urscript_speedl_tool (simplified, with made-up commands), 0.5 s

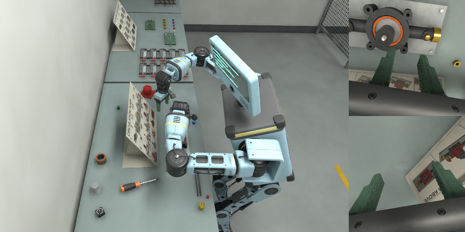R -21 1138 1232, 0 100 0, -56 0 -83, 76. L 67 1141 997, 0 100 0, -5 0 -100, 35. Base. Camera 1260, 3 70 71, 100 -4 0

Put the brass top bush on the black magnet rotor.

right: speedl(in_tool([0.000, 0.000, 0.000, 0.00, 0.00, 0.00]), a=5)
right: rq_move(79)
left: speedl(in_tool([-0.059, 0.194, 0.083, 0.00, 0.00, 0.00]), a=5)
left: rq_move(174)
set_base([0.000, 0.000, 0.000])
